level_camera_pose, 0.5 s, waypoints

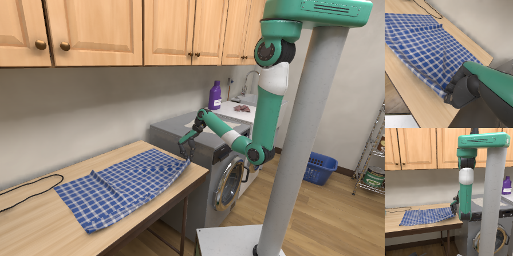R 22 581 1061, 21 96 -17, -95 25 21, 0, tips 22 45 154, 30 63 155, 6 60 154. Camera 1393, 3 35 94, 100 -8 0
R506645515521596483405525521000t500500500i500500500m500500500

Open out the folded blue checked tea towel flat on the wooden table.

R508654515521596483407525525000t504536484i499476489m501491495
